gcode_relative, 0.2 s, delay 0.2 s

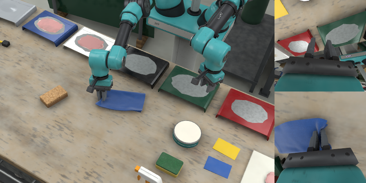R 896 -78 900, 23 19 -95, 33 -94 -11, 9. L 729 339 1056, 0 -1 -100, -51 -86 1, 30. Camera 1754 519 2131, -59 -29 -75, -48 87 4

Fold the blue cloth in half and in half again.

T1 G91 G1 X-0.3 Y0.5 Z-0.1 A0.1 B0.0 C-0.1 S5.0
T2 G91 G1 X-0.1 Y0.2 Z0.0
